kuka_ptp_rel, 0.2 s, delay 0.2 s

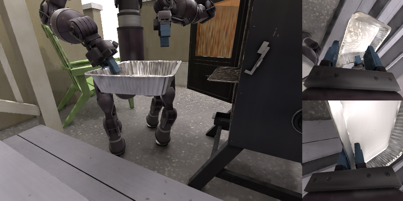R joints 9 24 -28 95 40 -55 53, 460 -140 625, 25 46 -85, 44 73 53, 13. L joints 15 36 -58 124 -5 -75 -37, 381 94 734, 52 -14 -84, 80 -26 53, 60. Torso joints 220. Camera 1030 -156 715, -90 25 -36, 28 96 -3

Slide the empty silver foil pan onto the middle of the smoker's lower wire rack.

R: PTP_REL {A1 1.48, A2 -0.24, A3 -0.78, A4 1.27, A5 -0.05, A6 -2.38, A7 0.23}
R: GRIP(0.0)
L: PTP_REL {A1 0.78, A2 -1.30, A3 -0.28, A4 -4.08, A5 0.04, A6 2.24, A7 0.05}
